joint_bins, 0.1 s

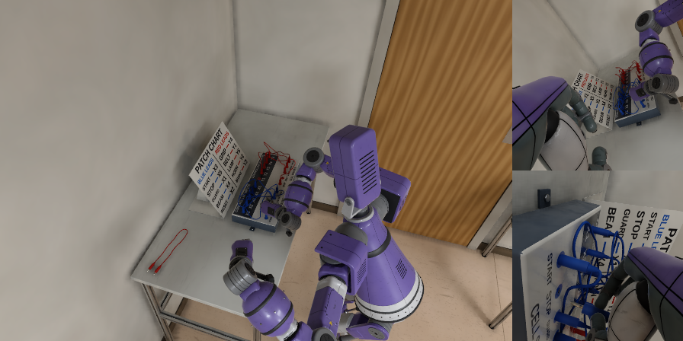R joints 113 12 -121 113 23 -111 57, 504 -85 105, 42 -81 -42, 89 46 0, 0, tips 17 35 107, 18 56 109, 7 45 63, -10 43 56. L joints 103 112 -42 106 145 -85 -41, 288 381 415, 16 -22 -96, -59 76 -27, 10, tips 18 -29 106, 18 -65 107, 6 -43 75, -10 -40 66. Torso joints 442. Base. Camera -127 892 1466, 42 -57 -70, -81 -59 -1

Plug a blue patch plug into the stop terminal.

127 128 128 129 128 127 129 0 128 128 128 128 128 128 128 128 128 128 128 128 128 128 128 128 128 128 128 27 128 128 128 128 128 128 128 128 128 128 128 128 128 128 128 128
